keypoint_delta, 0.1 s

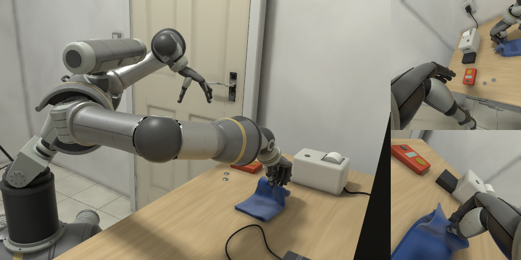R 246 440 890, 9 99 9, 68 -13 72, 2, tips 13 29 105, 18 42 106, 6 44 105, -11 39 102, -24 40 92. L 4 239 1079, 0 100 0, -99 0 -15, 81, tips 13 10 103, 18 -89 104, 3 -90 105, -11 -90 102, -24 -88 86. Camera 500, 1 30 95, 100 -3 0

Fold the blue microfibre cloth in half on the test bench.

R476500474518496520511494513t507543471i497475485m498488493r500500499l500500500 L500500500
